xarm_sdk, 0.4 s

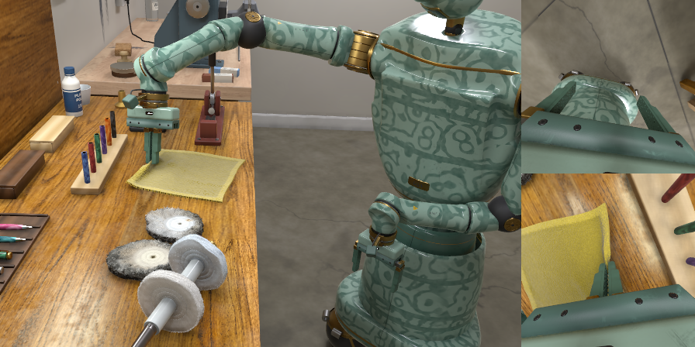R 696 -421 827, 22 19 -96, 53 -85 -5, 4. L 285 -14 496, 0 0 -100, 0 -100 0, 110. Camera 1324 487 1343, -66 -60 -45, -69 73 5
right.set_servo_cartesian([696.0, -420.6, 827.2, -177.0, -16.7, 30.9])
right.set_gripper_position(30)
left.set_servo_cartesian([285.2, -14.3, 496.2, -179.9, 0.2, 0.0])
left.set_gripper_position(850)

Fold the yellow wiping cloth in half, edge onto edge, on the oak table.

right.set_servo_cartesian([671.1, -377.0, 877.6, -182.6, -11.8, 31.8])
right.set_gripper_position(27)
left.set_servo_cartesian([285.1, -14.3, 496.2, -179.9, 0.2, 0.0])
